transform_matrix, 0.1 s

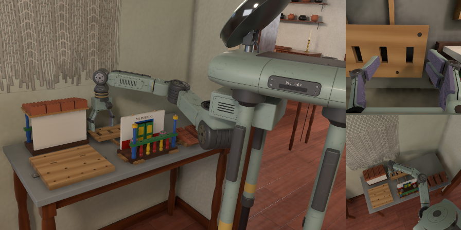R 832 -67 41, -1 0 -100, 34 94 0, 91. Base. Camera -108 941 590, 45 -83 -33, -86 -50 7
matrix: -0.941 0.340 -0.007 0.832 0.340 0.941 -0.001 -0.067 0.007 -0.003 -1.000 0.041; gripper: 0.091
base: 0.000 0.000 0.000

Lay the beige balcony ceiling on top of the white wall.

matrix: -0.941 0.338 0.003 0.835 0.338 0.941 -0.001 -0.063 -0.003 0.000 -1.000 0.031
